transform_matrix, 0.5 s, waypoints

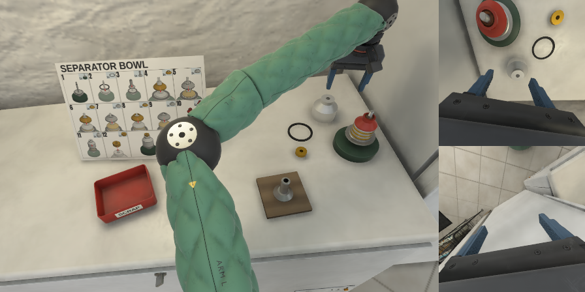R 691 -263 239, 0 0 -100, 0 100 0, 110. L 940 180 156, 7 0 -100, -4 100 0, 76. Camera 285 348 662, 59 21 -78, 24 -97 -8
right matrix: -1.000 0.000 -0.001 0.691 0.000 1.000 0.000 -0.263 0.001 0.000 -1.000 0.239; gripper: 0.110
left matrix: -0.997 -0.038 0.074 0.940 -0.038 0.999 0.003 0.180 -0.074 0.000 -0.997 0.156; gripper: 0.076

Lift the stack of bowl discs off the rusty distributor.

right matrix: -1.000 -0.001 -0.003 0.692 -0.001 1.000 0.000 -0.263 0.003 0.000 -1.000 0.239
left matrix: -0.962 -0.130 0.239 0.860 -0.125 0.992 0.034 0.120 -0.242 0.002 -0.970 0.198; gripper: 0.086
